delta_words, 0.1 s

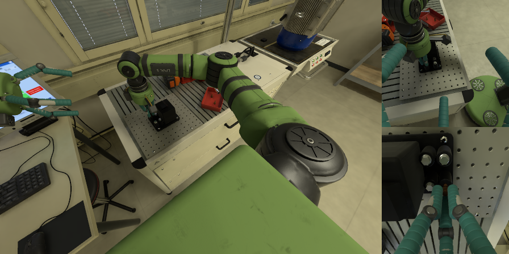R -187 450 382, 0 100 0, -39 0 -92, 9. L -284 216 235, 81 43 40, 57 -39 -72, 102. Camera 521, 0 83 56, 100 0 0

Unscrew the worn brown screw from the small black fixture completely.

R near 1 tipaway 0 close 9 L near 1
